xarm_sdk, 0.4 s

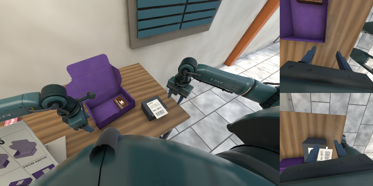R 395 -290 916, 1 0 -100, -86 -51 -1, 50. L 363 156 918, 3 -11 -99, -96 -29 0, 66. Base. Head -14 49. Camera 105 -19 1364, 64 -16 -75, -25 -97 0
right.set_servo_cartesian([395.0, -289.9, 916.4, -179.7, -0.2, -59.2])
right.set_gripper_position(386)
left.set_servo_cartesian([363.1, 156.2, 917.9, -180.0, -6.8, -73.4])
left.set_gripper_position(509)
base.move(0.0, 0.0, 0.0)
head.move(-14.4, 48.8)

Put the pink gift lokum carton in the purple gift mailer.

right.set_servo_cartesian([394.8, -289.9, 916.5, -179.7, -0.2, -59.2])
left.set_servo_cartesian([363.0, 156.2, 918.0, -179.9, -6.8, -73.4])
base.move(-2.3, 14.0, -2.4)
